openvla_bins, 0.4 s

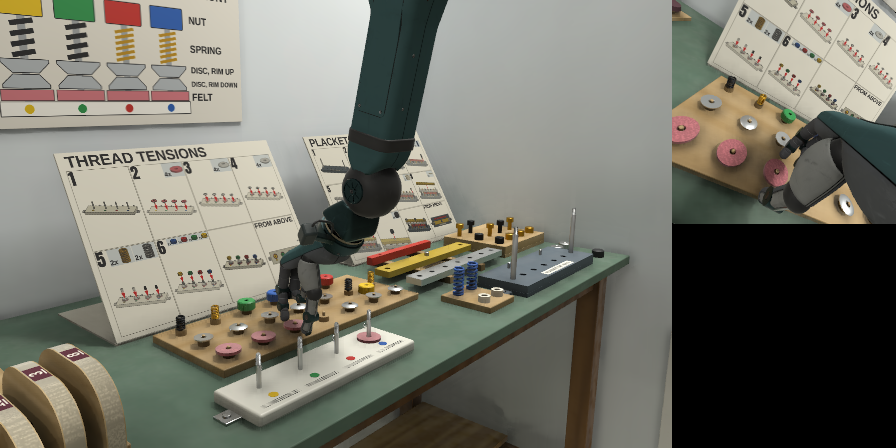R -59 137 870, -13 98 13, -58 -18 80, 28, tips 15 17 125, 15 76 126, 6 43 74. Camera 341, 0 -98 -20

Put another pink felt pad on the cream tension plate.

128 130 129 128 128 128 74 128 128 128 128 128 128 128 128 128
